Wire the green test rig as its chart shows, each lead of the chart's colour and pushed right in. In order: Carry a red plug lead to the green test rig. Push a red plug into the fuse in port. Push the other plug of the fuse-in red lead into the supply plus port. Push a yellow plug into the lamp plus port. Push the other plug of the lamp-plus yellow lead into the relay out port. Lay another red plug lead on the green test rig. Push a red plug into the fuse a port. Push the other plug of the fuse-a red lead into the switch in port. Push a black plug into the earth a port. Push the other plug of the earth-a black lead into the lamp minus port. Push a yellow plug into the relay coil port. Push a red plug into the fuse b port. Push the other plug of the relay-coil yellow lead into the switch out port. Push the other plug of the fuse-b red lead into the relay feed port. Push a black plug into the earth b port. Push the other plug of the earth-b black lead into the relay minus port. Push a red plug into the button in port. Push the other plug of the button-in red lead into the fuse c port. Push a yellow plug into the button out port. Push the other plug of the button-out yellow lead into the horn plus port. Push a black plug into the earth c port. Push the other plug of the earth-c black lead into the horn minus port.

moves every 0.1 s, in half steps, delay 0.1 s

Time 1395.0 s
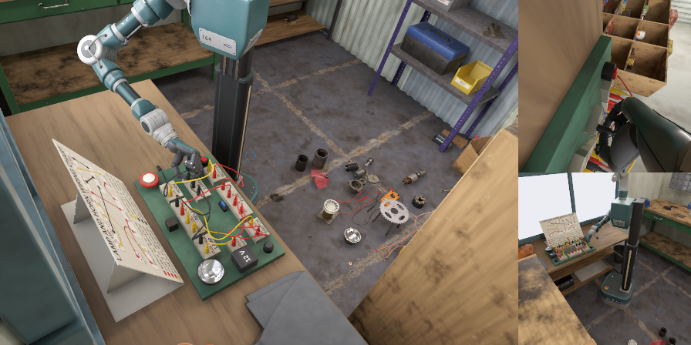C548 R475737453513545412599500515000t518535606i519555607m507545562r490542556l478541551e389689544

R503496501
hold
hold
hold
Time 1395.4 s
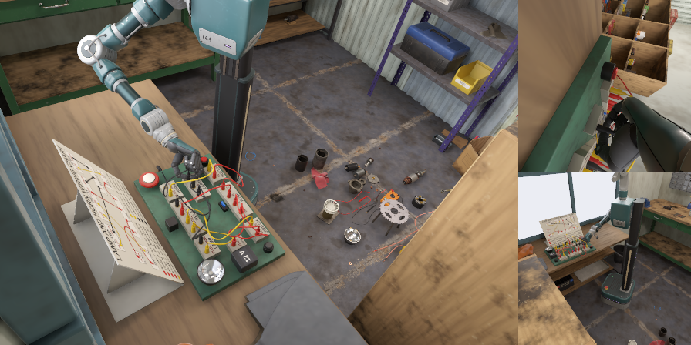C548 R475737453513545412599500515000t519535606i519555607m507545562r490542556l478541551e389689544

hold
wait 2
R503496503
hold
hold
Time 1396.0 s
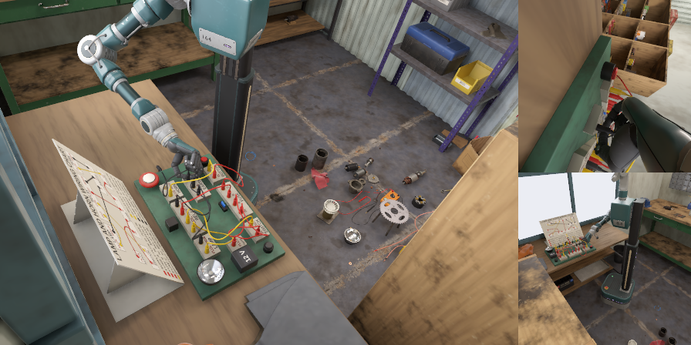C548 R475737453513545412599500515000t519535606i519555607m507545562r490542556l478541551e389689544

hold
R503496501
R503494503
hold
hold
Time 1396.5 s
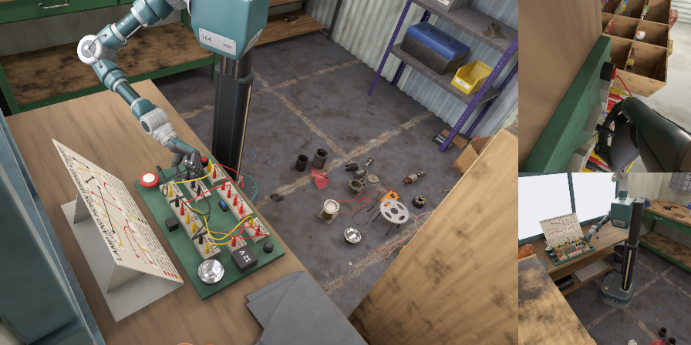C548 R475737453513545412599500515000t519535606i519555607m507545562r490542556l478541551e389689545

hold
hold
hold
R503494501
hold
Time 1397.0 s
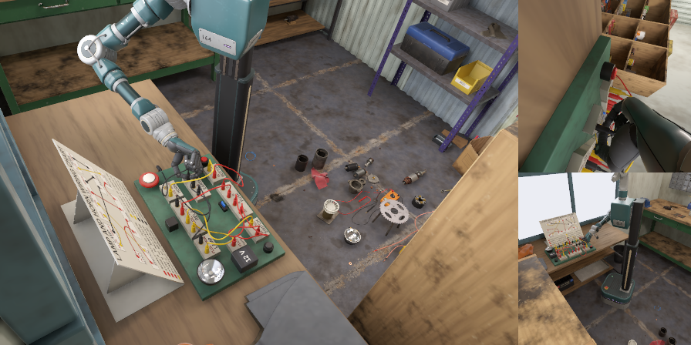C548 R475737453513545412599500515000t520535606i519555607m507545562r490542556l478541551e389689545

hold
hold
hold
hold
